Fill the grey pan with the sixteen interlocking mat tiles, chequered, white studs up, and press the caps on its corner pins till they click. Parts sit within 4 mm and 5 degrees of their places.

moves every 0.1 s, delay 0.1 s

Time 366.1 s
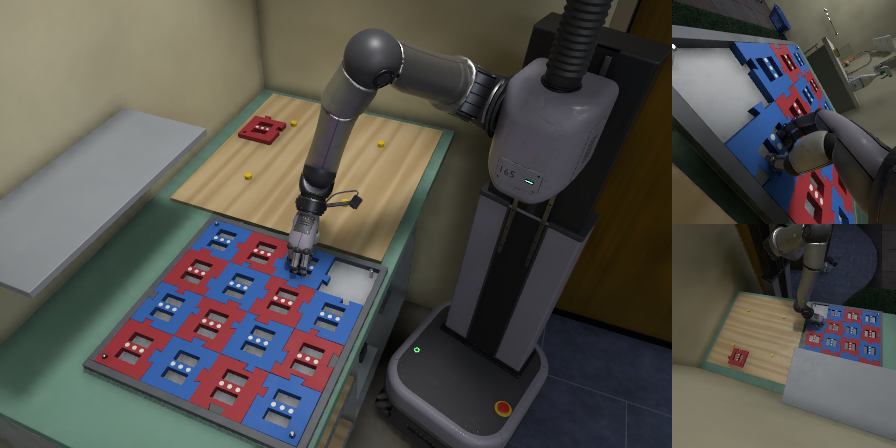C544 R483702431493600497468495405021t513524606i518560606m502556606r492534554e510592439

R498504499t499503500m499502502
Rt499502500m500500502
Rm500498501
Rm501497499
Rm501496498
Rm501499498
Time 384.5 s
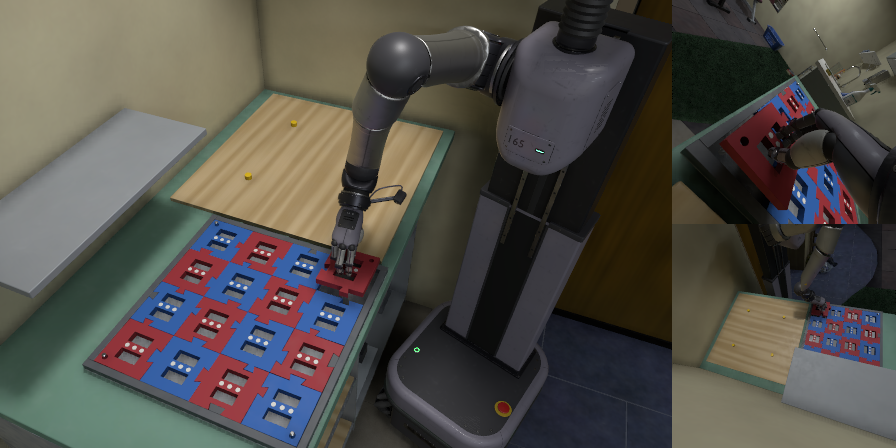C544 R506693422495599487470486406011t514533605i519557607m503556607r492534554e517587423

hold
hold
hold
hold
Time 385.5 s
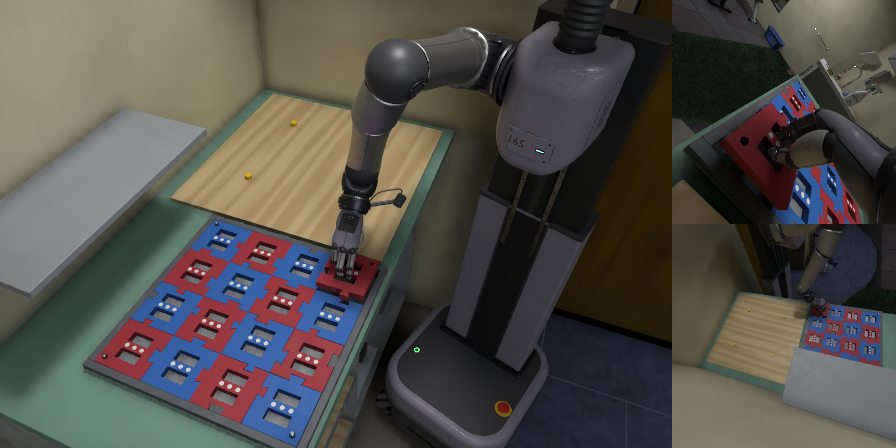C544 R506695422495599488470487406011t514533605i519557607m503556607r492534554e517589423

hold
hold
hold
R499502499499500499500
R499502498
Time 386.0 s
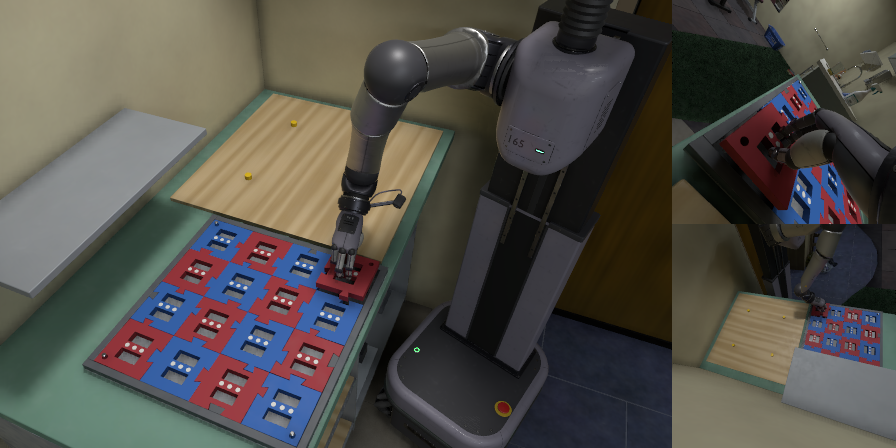C544 R506695422495599487470486406011t514533605i519557607m503556607r492534554e517589423

R499504498
R499505499500500499500
R499506500500500499500
R499506500
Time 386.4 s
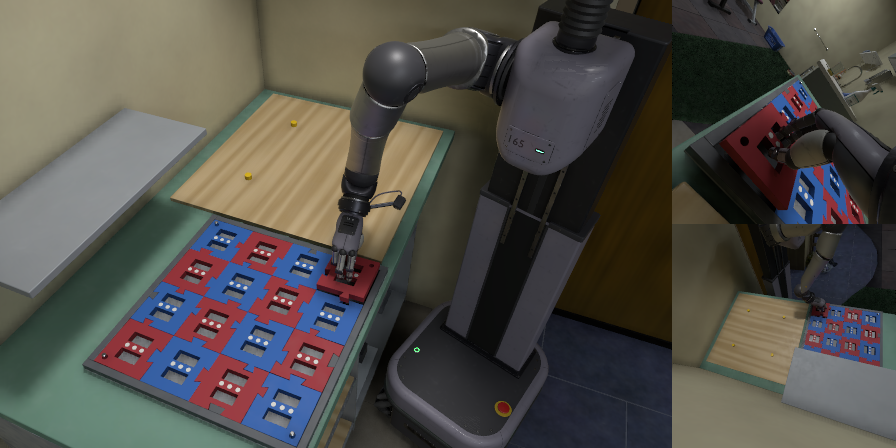C544 R506696422496599487470486406011t514533605i519557607m503556607r492534554e516590423

hold
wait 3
R498502500
R498503500
hold
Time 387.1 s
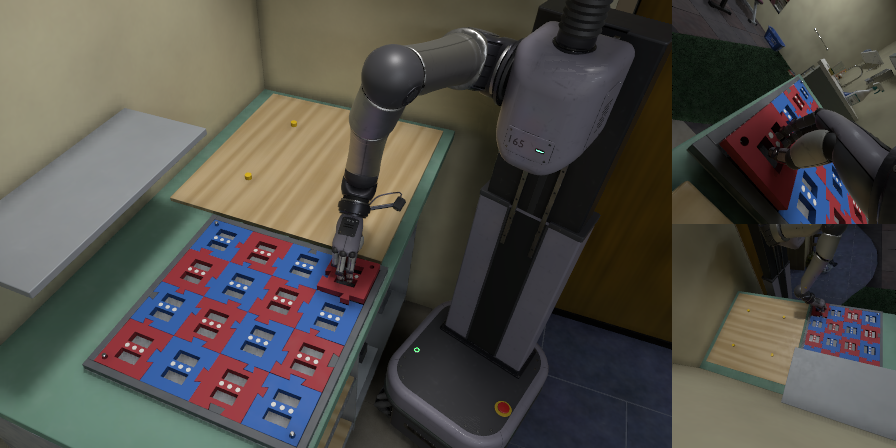C544 R506697422496599487470486406011t514533605i519557607m503556607r492534554e516591423

R498503500
hold
hold
hold
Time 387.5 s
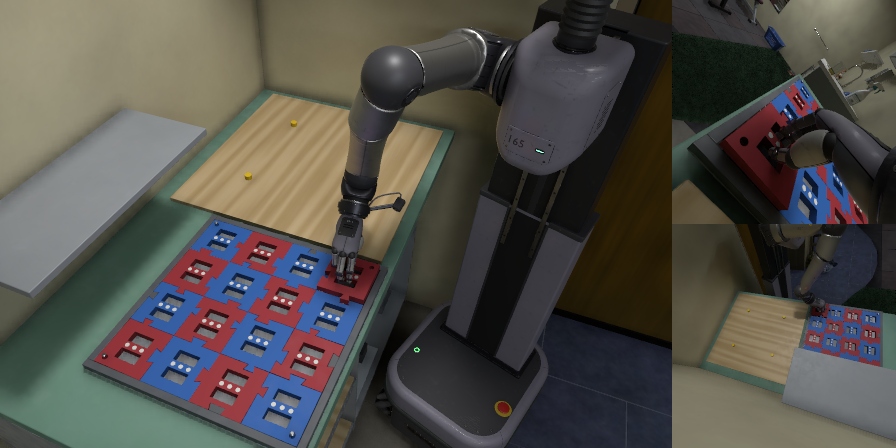C544 R506697422496599487470486406011t514533605i519557607m503556607r492534554e516592423

R499502500
hold
hold
R499502500
hold
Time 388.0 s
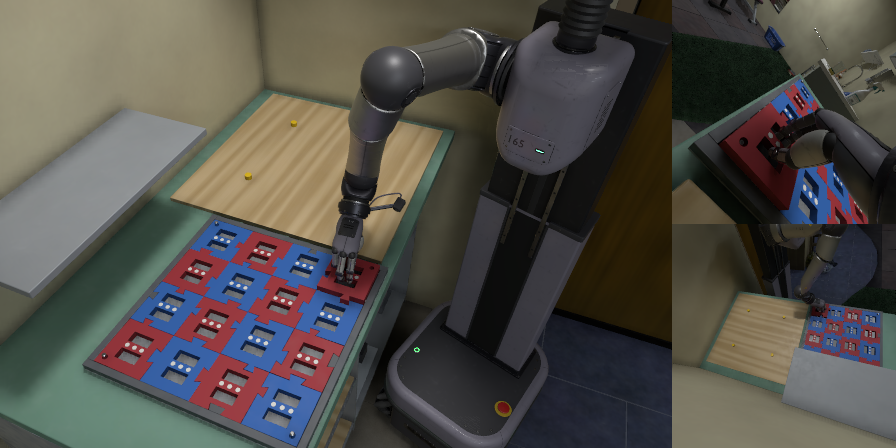C544 R506698422496599487470486406011t513533605i519557607m503556607r492534554e516592423

R498502500
hold
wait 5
R497502500
hold
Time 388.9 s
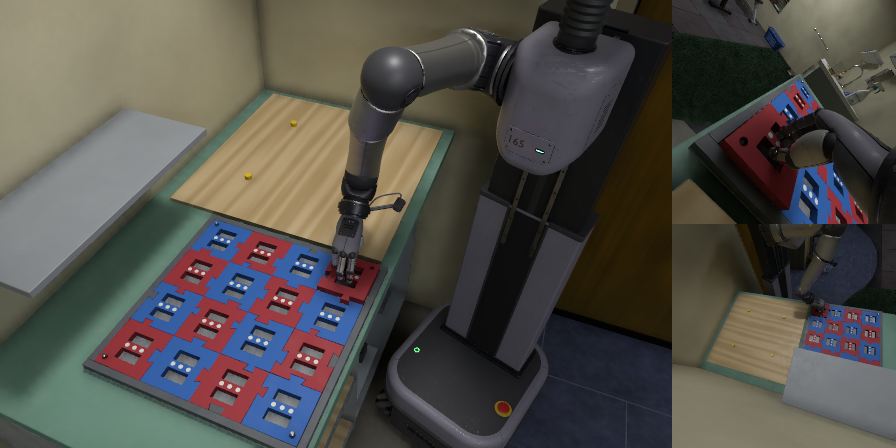C544 R506698422496599487470486406011t513533605i519557607m503556607r492534554e516592423

hold
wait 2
R497502500
R497502500500501499500
R498503500
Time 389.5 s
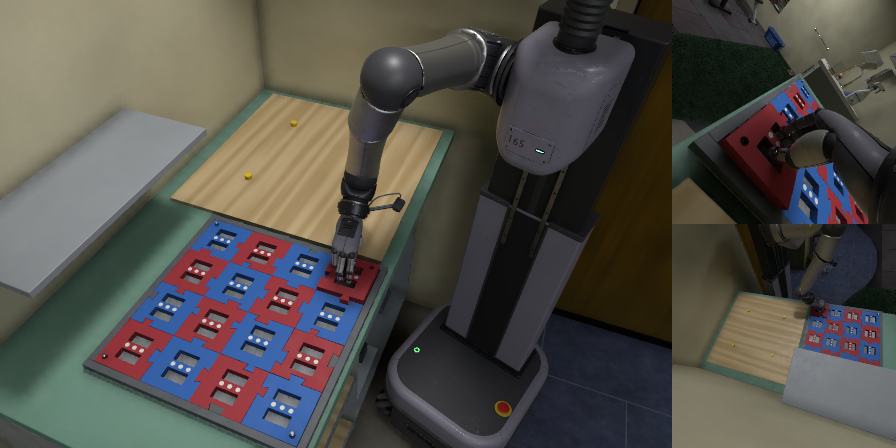C544 R506698422496599487470486406011t514533605i519557607m503556607r492534554e515592423

R498503500
R498504500
hold
hold
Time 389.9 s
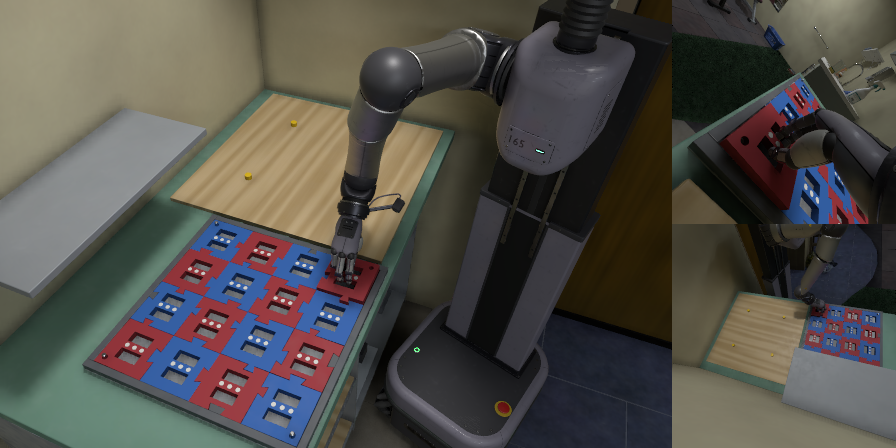C544 R506698422497599487469487406011t514533605i519557607m503556607r492534554e515592423

hold
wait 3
R499502499
hold
hold
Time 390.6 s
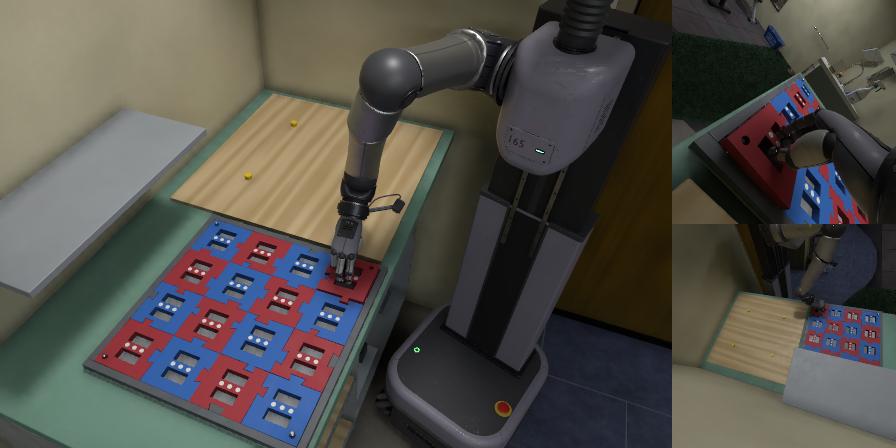C544 R506699422497599487469487406011t514533605i519557607m503556607r492534554e515593423

R499501500499500500500
hold
R498501500
hold
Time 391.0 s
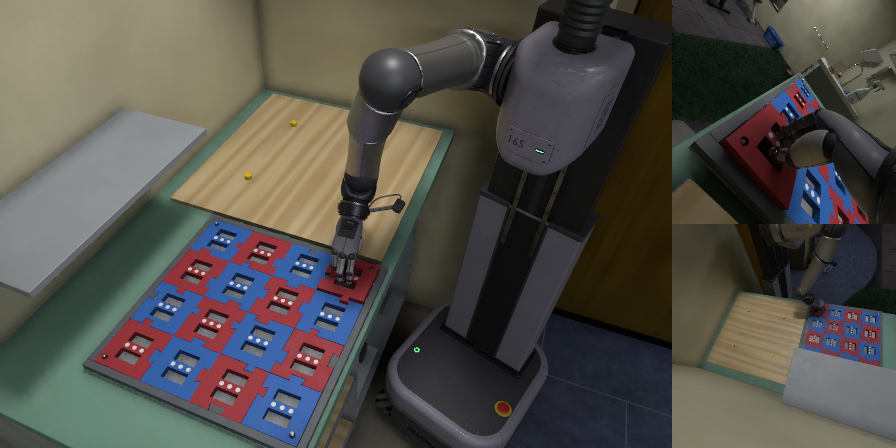C544 R506699422496599487469486406011t514533605i519557607m503556607r492534554e515593423

R498503499500500500500
R499504499
R500505499500500501500
R500506499500500502500
R500506499501500502500
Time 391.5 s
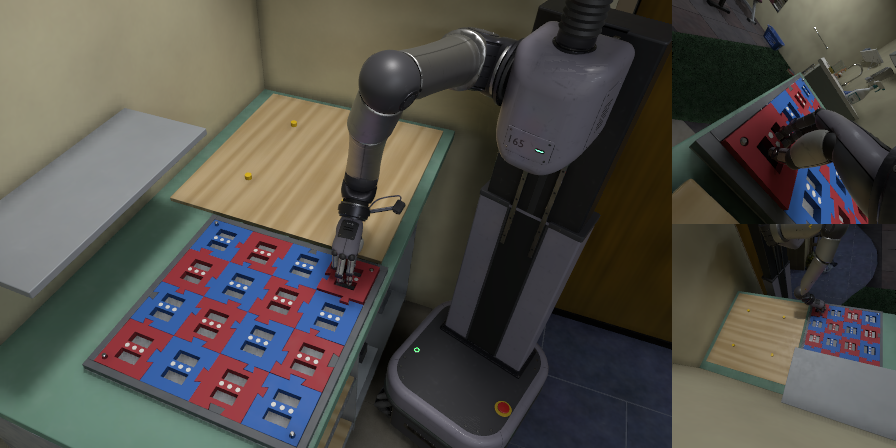C544 R506699422495599487469486406011t513533605i519557607m503556607r492534554e515594423

R499507499501500502500
R499507499
R499507499500500501500
R499507499
